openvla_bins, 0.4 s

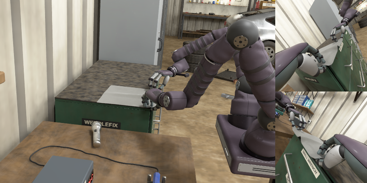R 104 -6 1637, -47 87 -13, -62 -44 -65, 16, tips 16 33 139, 21 59 140, 4 68 140, -13 59 135, -28 54 121. L 70 76 1386, -24 58 78, 33 80 -49, 13, tips 15 -36 140, 21 -57 141, 4 -70 140, -12 -54 136, -28 -50 120. Camera 1482, 7 -94 -32

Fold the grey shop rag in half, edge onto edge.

131 125 126 128 128 128 0 128 131 128 128 126 127 128 127 128 129 127 128 128 128 128 131 125 126 128 128 128 7 128 124 127 127 131 127 128 130 128 128 124 128 128 118 128
